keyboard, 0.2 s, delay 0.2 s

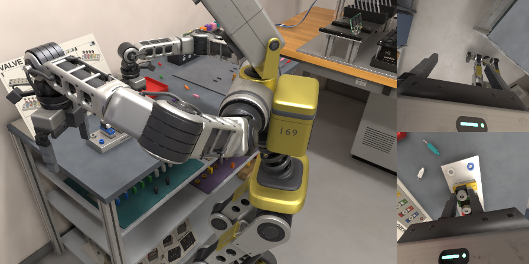R -242 709 1164, 0 100 0, 72 0 -69, 29. L -279 488 607, 0 100 0, 30 0 95, 110. Base. Camera 805, 0 59 81, 100 -1 0

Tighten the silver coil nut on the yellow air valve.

R> q23
